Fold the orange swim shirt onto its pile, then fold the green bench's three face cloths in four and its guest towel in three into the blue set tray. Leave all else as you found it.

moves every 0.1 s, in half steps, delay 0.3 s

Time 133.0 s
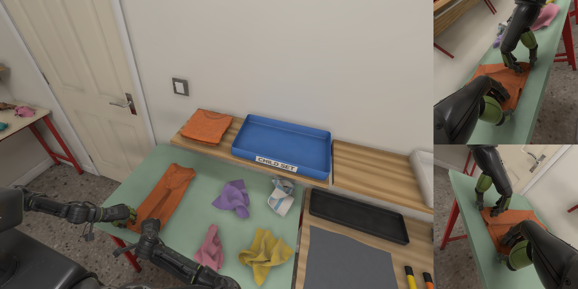C542 R424729357495599515470484594020t515529625i521564625m504565625r487565622l472567609e501685291 L396728368514599507412515455020t515470625i521435625m504436625r487435622l472434609e293683371

Rt500505500r500494500l500494500 L503502502t500496500i500504500r500506500l500506500
R501502503t500505500i500495500m500494500r500494500l500494500 L503502502t500496500i500504500m500505500r500506499l501506500
Rt500505500i500495500m500494500r500494500l500494500 Lt500496500i500505500m500505500r500506499l501506500
R500504500t500505500i500495500m500494499r500494500l501494500 L502504501t500496500i500505500m500505500r500506500l500506500
Rt500506500i500494500m500493499r500494500l501494500 Lt500495500i500505500m500505500r500505500l500506500
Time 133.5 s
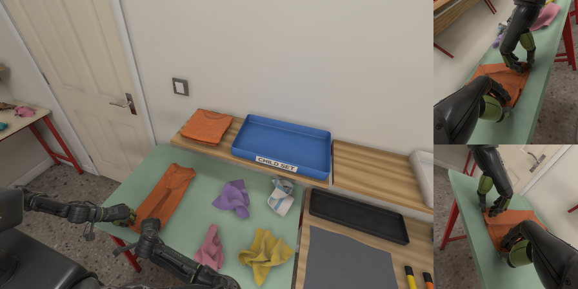C542 R423729358495599515470484594007t515536625i521559625m504557626r487556622l472558609e501686292 L397728368514599507412515455006t515463624i521441625m504442625r487444622l472442609e294683371

Rt500508499i500493499m500493499r500495499 Lt500495500i500505500m500505500r500504500
Rt500506499i500492498m500498499 Lt500495500i500505500m500506500
Rt500508498i500495499m500496498 Lt500495499i500506498m500506499
Rt500513496i499493498m500494497 Li500505498m500502498
Rt501516494i499491497m501493497 Lt501489497i499506498m501503498
